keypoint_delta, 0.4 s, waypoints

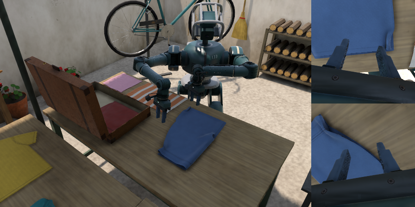R 7 884 1147, -9 98 -16, -50 9 86, 51. L 224 886 1317, -2 100 -6, -48 4 87, 52. Base. Camera 1013, -1 56 83, 100 2 0

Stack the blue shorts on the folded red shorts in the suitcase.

R509506502494504508524501533 L530507449519499515488502502
